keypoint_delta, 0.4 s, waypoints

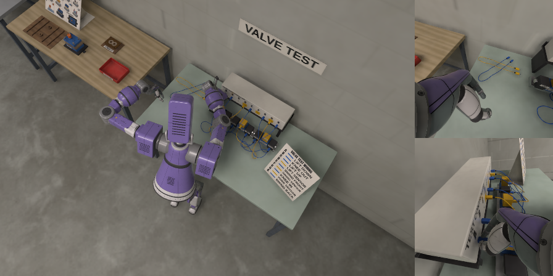R 175 2013 1263, 22 79 57, 71 27 -65, 0, tips 14 39 122, 16 60 125, 6 44 63, -10 44 56. L -275 1955 1182, 49 79 -37, 0 -42 -91, 14, tips 15 -26 124, 15 -68 125, 6 -44 74, -10 -40 66. Base. Camera 2198, 2 91 41, 100 -2 0

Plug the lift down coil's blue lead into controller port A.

R502501501499500501499500501t506517493i504476490m500500500r500500500 L501500501499502504499498496t500500500i500500500m500500500r500500500 B500500500
